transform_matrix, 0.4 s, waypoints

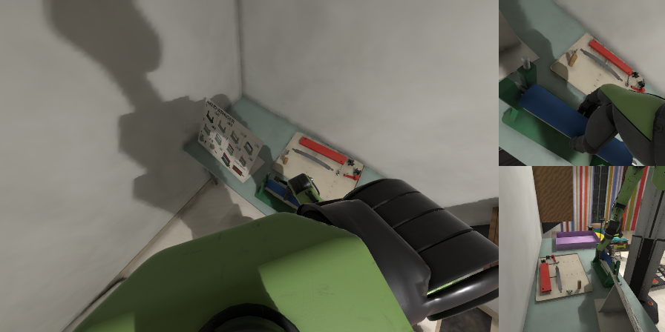R 272 -262 140, -23 26 -94, 58 -74 -35, 39, tips 16 19 125, 25 73 126, 7 73 126, -10 43 56. Base. Camera 110 -19 913, 42 -13 -90, -29 -96 0
matrix: 0.784 0.577 -0.227 0.272 0.620 -0.739 0.264 -0.262 -0.016 -0.348 -0.937 0.140; gripper: 0.039; thumb: 0.016 0.019 0.125; index: 0.025 0.073 0.126; middle: 0.007 0.073 0.126; ring: -0.010 0.043 0.056
base: 0.000 0.000 0.000

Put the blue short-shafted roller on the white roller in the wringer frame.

matrix: 0.785 0.577 -0.225 0.272 0.619 -0.740 0.262 -0.262 -0.016 -0.345 -0.938 0.142; gripper: 0.054; thumb: 0.016 0.011 0.124; index: 0.025 0.082 0.125; middle: 0.007 0.082 0.125; ring: -0.010 0.042 0.058
